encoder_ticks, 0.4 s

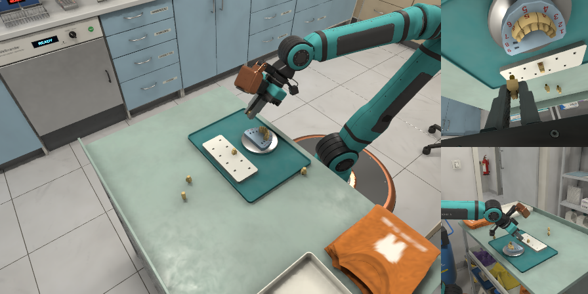R joints 31 -31 129 11 45 -19, 430 -186 113, 58 -19 -79, 30 95 -1, 14. Camera 1004 286 732, -47 -50 -72, -72 69 -1
2400,1691,3520,2174,2562,1830,14

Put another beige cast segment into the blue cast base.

2284,1665,3543,1927,2567,2226,0
